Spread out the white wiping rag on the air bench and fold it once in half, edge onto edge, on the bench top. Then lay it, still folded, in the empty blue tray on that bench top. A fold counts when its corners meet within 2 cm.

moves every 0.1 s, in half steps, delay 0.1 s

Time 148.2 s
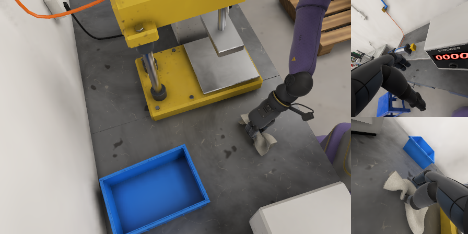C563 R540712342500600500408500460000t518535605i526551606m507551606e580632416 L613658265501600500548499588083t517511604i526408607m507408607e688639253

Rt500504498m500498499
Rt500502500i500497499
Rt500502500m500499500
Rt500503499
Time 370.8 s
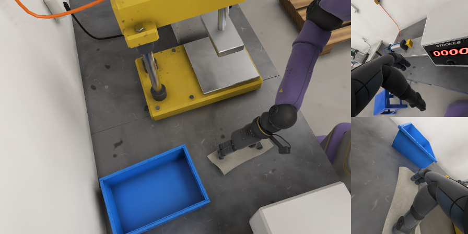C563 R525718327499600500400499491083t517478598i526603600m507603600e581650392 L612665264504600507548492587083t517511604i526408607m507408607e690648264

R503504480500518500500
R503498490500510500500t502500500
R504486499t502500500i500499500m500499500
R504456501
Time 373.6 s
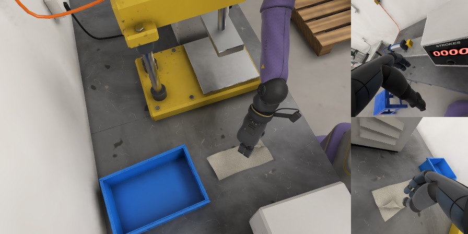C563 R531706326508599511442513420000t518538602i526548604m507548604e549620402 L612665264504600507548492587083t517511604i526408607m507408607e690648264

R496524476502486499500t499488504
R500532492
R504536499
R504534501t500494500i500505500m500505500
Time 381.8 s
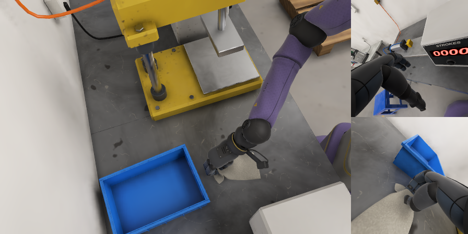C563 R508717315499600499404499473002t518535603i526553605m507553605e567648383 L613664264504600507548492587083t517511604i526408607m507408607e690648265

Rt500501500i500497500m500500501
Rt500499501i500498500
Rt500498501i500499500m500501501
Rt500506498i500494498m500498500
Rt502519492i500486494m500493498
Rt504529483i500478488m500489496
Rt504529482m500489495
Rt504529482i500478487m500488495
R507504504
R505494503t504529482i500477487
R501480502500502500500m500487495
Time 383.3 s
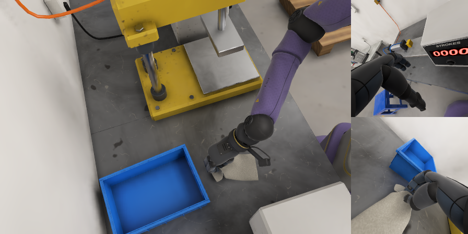C563 R508709315497600499403496475000t518536603i526551606m507551606e566646387 L612664264504600507548492587083t517511604i526408607m507408607e690648265

R499470498499502504500
hold
R502494501t505531481
Rm500486494
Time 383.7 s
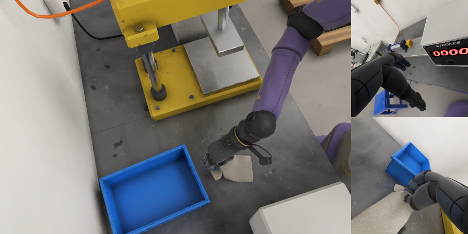C563 R507706315495600499403495476000t518536604i526551606m507551606e566645387 L612664264504600507548492587083t517511604i526408607m507408607e690648265

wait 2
Ri500476485
hold
R498488499500494500500
R491474496500482500500
R485466494500474500500
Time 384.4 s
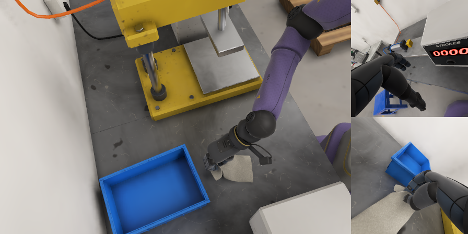C563 R507704315495600499404495472000t518535604i526551606m507551606e564643389 L612665264504600507548492587083t517511604i526408607m507408607e690648265

R483464493500470500500
R484464492500470500500
R484462492500470500500
R489470493500478500500
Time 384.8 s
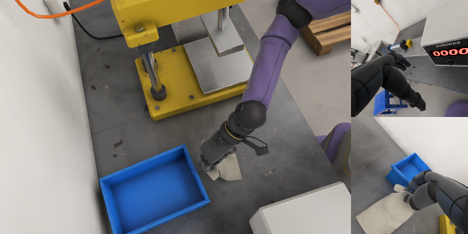C563 R502697313495600498413495452000t518536604i526551606m507551606e555635392 L612665264504600507548492587083t517511604i526408607m507408607e690648265

R497484497500490500500
R502494501
hold
hold
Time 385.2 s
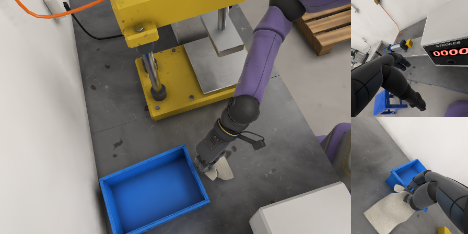C563 R501695312496600497416495445000t518536604i526551606m507551606e553633393 L612665264504600507548492587083t517511604i526408607m507408607e690648265

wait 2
R486488496499500502500
R472478490497500505500
R462478488497500505500
R460482487497500503500
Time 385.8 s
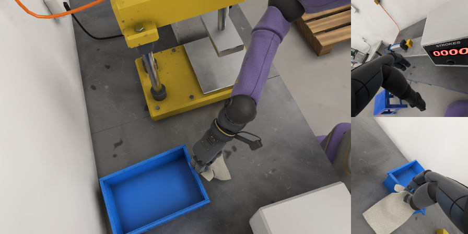C563 R497692311494600496416493445000t518536604i526551606m507551606e551632390 L612665264504600507548492587083t517511604i526408607m507408607e690648265

R460488487
R462494488499502502500
R462498486
R460500485500502500500
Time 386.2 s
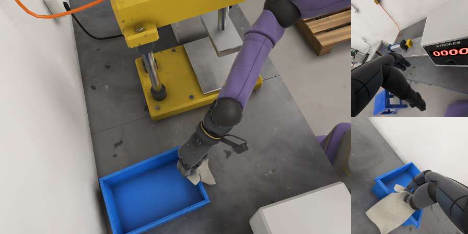C563 R487691308492600495416491446000t518536604i526551606m507551606e548631384 L612665264504600507548492587083t517511604i526408607m507408607e690648265

R460502485
R462504486500502500500
R462506486500504500500
R465506484
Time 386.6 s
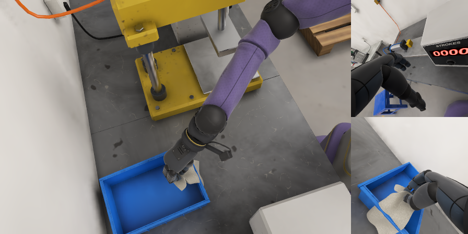C563 R478693305493600496415492447000t518536604i526551606m507551606e545632375 L612665264504600507548492587083t517511604i526408607m507408607e690648265

R480502491
hold
hold
hold
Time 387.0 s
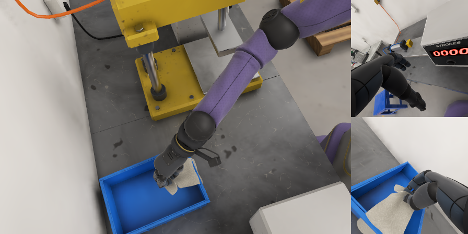C563 R474694303493600496415492448000t518536604i526551606m507551606e544632372 L612665264504600507548492587083t517511604i526408607m507408607e690648265

hold
hold
hold
hold
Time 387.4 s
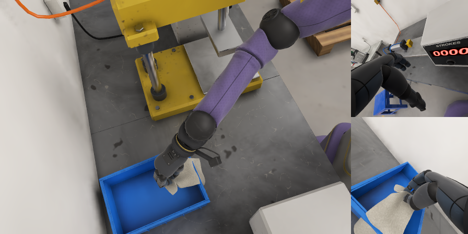C563 R474694303493600496415491448000t518536604i526551606m507551606e544632372 L612665264504600507548492587083t517511604i526408607m507408607e690648265

hold
hold
hold
hold
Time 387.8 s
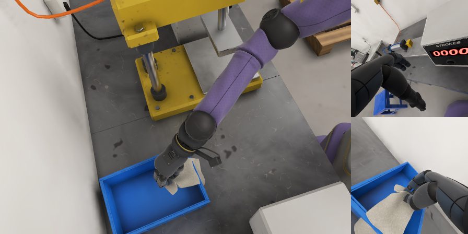C563 R474694303493600496415491448000t518536604i526551606m507551606e544632372 L612665264504600507548492587083t517511604i526408607m507408607e690648265

hold
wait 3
L504496501
R502494501e495504505 Le491508496
Re491512510 Le487518493
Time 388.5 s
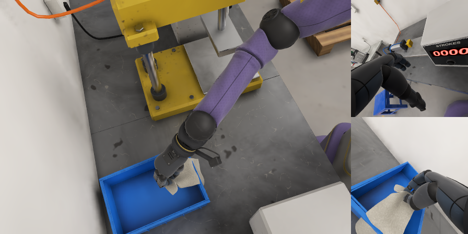C563 R474694303493600496415491448000t518536604i526551606m507551606e544632372 L612664264504600507548492587083t517511604i526408607m507408607e690649264

Re493518513 Le483522493
R504496501e493518511 Le483520493
Re494514509 L502496501e485518494
L502498501e490512497
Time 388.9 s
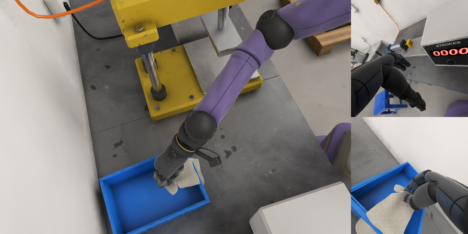C563 R474694303493600496415491448000t518536604i526551606m507551606e542636375 L612664264504600507548492587083t517511604i526408607m507408607e687653263

R502496501
L504498501
hold
hold
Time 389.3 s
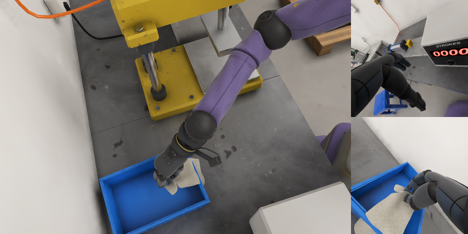C563 R474694303493600496415491448000t518536604i526551606m507551606e542636375 L612664264504600507548492587083t517511604i526408607m507408607e687654263

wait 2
L504500501
L504502501
R504494501e497506503 L502506501e497508497
Re497510505 L502512501e497514497
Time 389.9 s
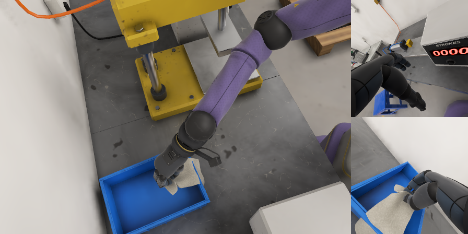C563 R474694303493600496415491448000t518536604i526551606m507551606e542637375 L612666264504600507548492587083t517511604i526408607m507408607e687655263

Re495512505 L502516501e496518499
Re495510505 L502516501e496520499
Re492514506 L504520501e496524499
Re492514508 L504524501e497528497
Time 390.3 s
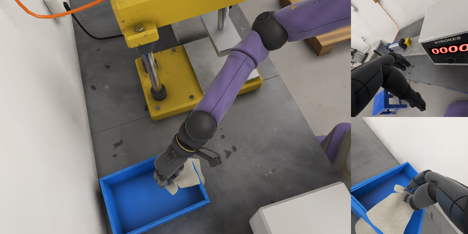C563 R474694303493600496415491448000t518536604i526551606m507551606e541639377 L612670264504600507548492587083t517511604i526408607m507408607e686660262

Re492516508 L504528501e497532497
Re492518508 L502530501e497534497
R502494501e490518508 L502532501e495530488
Re490518508 L502532501e496522468
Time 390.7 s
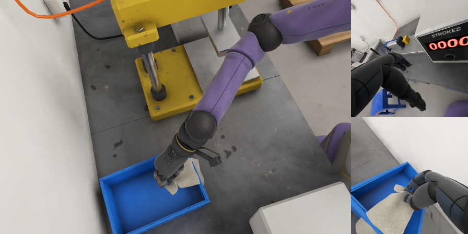C563 R474694303493600496415491448000t518536604i526551606m507551606e539643379 L612677264504600507548492587083t517511604i526408607m507408607e686667261

Re490518508 L502534501e496506445
Re490518508 L504536501e494504443
Re490516508 L504536501e494514459
Re490516508 L504536501e493522471
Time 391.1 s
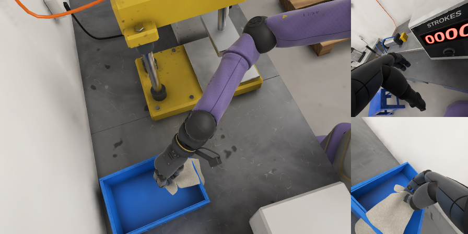C563 R474694303493600496415491448000t518536604i526551606m507551606e536646381 L612686264504600507548492587083t517511604i526408607m507408607e685669251

Re490516506 L504536501e493522473
R504496501e490516506 L504536501e493520473
Re491514504 L502534501e492520475
Re491514504 L502530501e492520477
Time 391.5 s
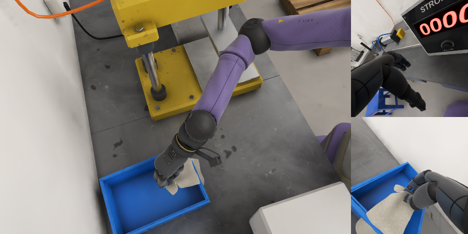C563 R474693303493600496415491448000t518536604i526551606m507551606e534650383 L612694264504600507548492587083t517511604i526408607m507408607e684674245

Re491512504 L502528501e491518479
Re493512502 L502526501e492516481
Re494512500 L502524501e492514483
Re496510501 L504522501e493512486
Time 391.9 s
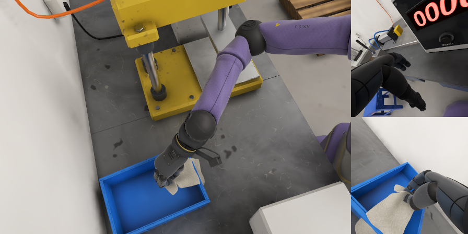C563 R474693303493600496415491448000t518536604i526551606m507551606e533652384 L612701264504600507548492587083t517511604i526408607m507408607e682678241

R504498501e496508501 L504518501e495512488
Re496508499 L502512501e494508490
L502510501e494506492
L504506501e497504495
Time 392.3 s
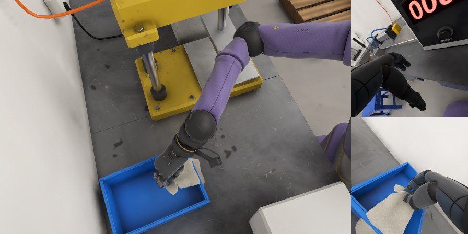C563 R474694303493600496415492448000t518536604i526551606m507551606e532654384 L612704264504600507548492587083t517511604i526408607m507408607e681680238

L504502501e499500498
hold
hold
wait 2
R494492498
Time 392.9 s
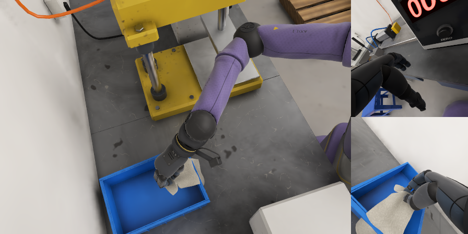C563 R474694303493600496415492448000t518536604i526551606m507551606e532654384 L612705264504600507548492587083t517511604i526408607m507408607e681680238

R485486494498502501500
R481482493
R481484495500502500500
R481482495
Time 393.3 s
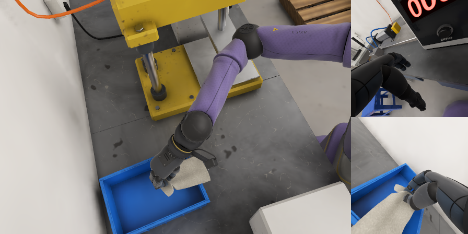C563 R470691301492600495414491449000t518536604i526551606m507551606e530653381 L612705264504600507548492587083t517511604i526408607m507408607e681680238

R483484495499502502500
R490490497
hold
hold
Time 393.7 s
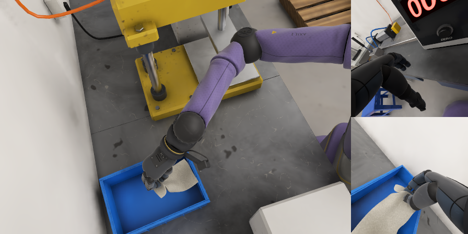C563 R466689300492600495414490450000t518536604i526551606m507551606e529653379 L612705264504600507548492587083t517511604i526408607m507408607e681680238

hold
hold
hold
hold
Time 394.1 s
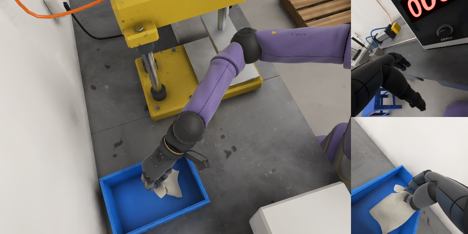C563 R466689300492600495414490450000t518536604i526551606m507551606e529653379 L612705264504600507548492587083t517511604i526408607m507408607e681680238

R505496503
hold
R504494501
hold
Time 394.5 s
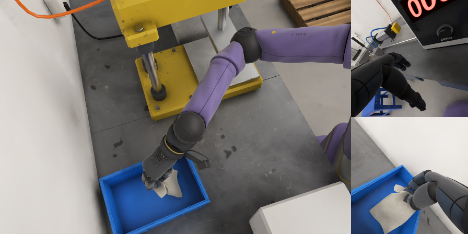C563 R467689300492600495414490450000t518536604i526551606m507551606e529653379 L612705264504600507548492587083t517511604i526408607m507408607e681680238

hold
hold
hold
hold
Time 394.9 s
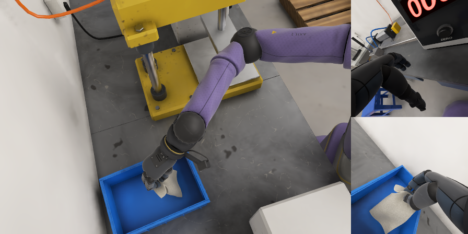C563 R467689300492600495414490450000t518536604i526551606m507551606e529653379 L612705264504600507548492587083t517511604i526408607m507408607e681680238

R515502506
R526508511501500498500
R532508513e505490520
R526508511e504492516
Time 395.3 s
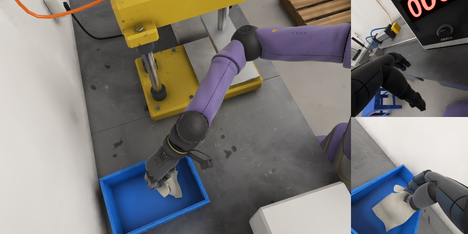C563 R470691301493600495414491450000t518536604i526551606m507551606e530651382 L612705264504600507548492587083t517511604i526408607m507408607e681680238

R505510503502498499500
R481512493
R470512488501498498500
R472514490501498498500
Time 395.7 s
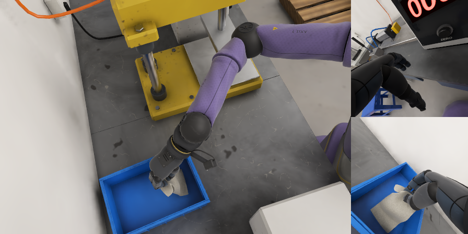C563 R469694301494600496414493449000t518536604i526551606m507551606e530653379 L612705264504600507548492587083t517511604i526408607m507408607e681680238

R473516491501498498500
R473520491501498498500
R474524489501498498500
R476526489502498501500
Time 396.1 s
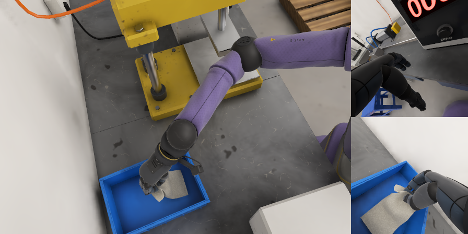C563 R462699299496600497415495448000t518536604i526551606m507551606e529659372 L612705264504600507548492587083t517511604i526408607m507408607e681680238

R478528490502498501500
R481530493501498498500
R483532493501500498500
R483532493501500498500
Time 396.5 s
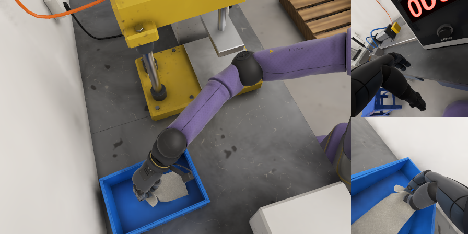C563 R457706296497600498416496446000t518536604i526551606m507551606e529663364 L612705264504600507548492587083t517511604i526408607m507408607e681680238

R485530494502500499500t504532480
R488524497502500499500
R496512499
hold
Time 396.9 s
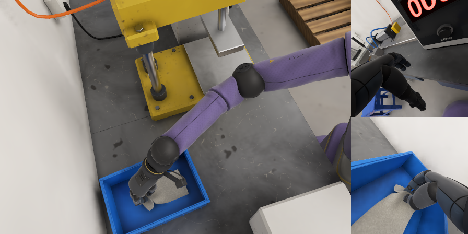C563 R453713295499600499416499446000t518536604i526551606m507551606e529665358 L612705264504600507548492587083t517511604i526408607m507408607e681680238

R504498501
hold
R502498501500502500500
R502502501501506498500
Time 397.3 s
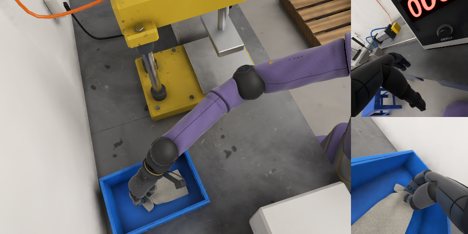C563 R453713295499600499416498446000t518536604i526551606m507551606e529665358 L612705264504600507548492587083t517511604i526408607m507408607e681680238

R502508501503510497500t504531481
R501504502502508499500t502522488i500482490m500491496
R502498501t500503498i500496497m500500499
Rt499489501i500506500m500506500
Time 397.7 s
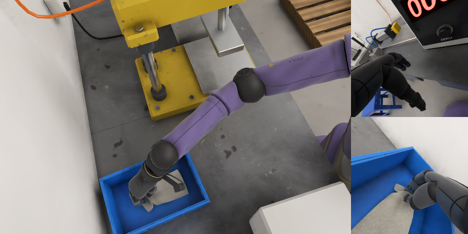C563 R453715295500600500413500451000t518535604i526551606m507551606e529665356 L612705264504600507548492587083t517511604i526408607m507408607e681680238

Rt499486502i500508501m500508501
Rt499486502i500508501
Rt499494501i500503500
Rm500501500
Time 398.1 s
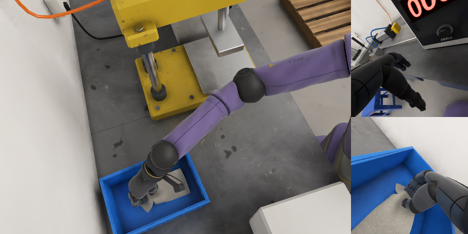C563 R453715295500600500413500451021t517522605i526558607m507558607e529665356 L612705264504600507548492587083t517511604i526408607m507408607e681680238

Rt500495500i500505500m500505500
hold
hold
hold
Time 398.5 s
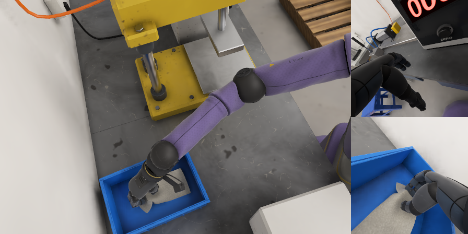C563 R453715295500600500413500451029t517518605i526563607m507563607e529665356 L612705264504600507548492587083t517511604i526408607m507408607e681680238

Rt500495500i500505500m500505500
Rt500493500i500506500m500506500
hold
Ri500503500m500503500
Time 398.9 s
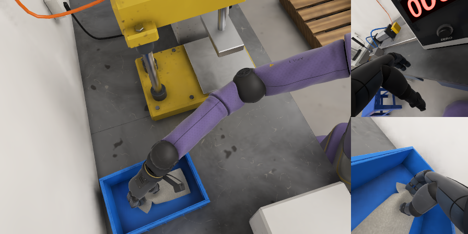C563 R453715295500600500413500451040t517513606i526568607m507568607e529665356 L612705264504600507548492587083t517511604i526408607m507408607e681680238

hold
hold
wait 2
R503466503500504500500
R503434505500508500500
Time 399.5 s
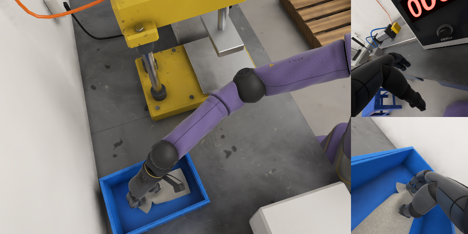C563 R453712295500600500412500452044t517510605i526570607m507570607e529665357 L612705264504600507548492587083t517511604i526408607m507408607e681680238

R502422509500508500500
R503426513500508500500
R502438525500510500500
R500450537500514500500
